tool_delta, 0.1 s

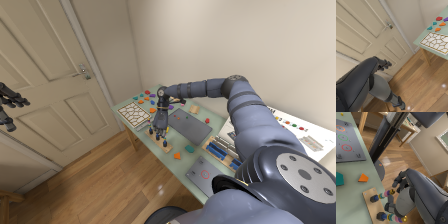R -21 521 376, -1 100 -1, -13 -1 -99, 12, tips 18 28 106, 17 66 108, 6 43 74, -10 41 66, -21 39 59. L -441 230 235, 0 100 0, 51 0 -86, 96, tips 15 12 123, 21 -106 124, 4 -106 125, -13 -107 122, -28 -104 102. Base. Head -31 44. Camera 669, 0 69 73, 100 0 0

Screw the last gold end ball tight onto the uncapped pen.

R500501501501501447501t500500500i500500500m500500500r500500500l499500499 L500500500 B500500500 E501500
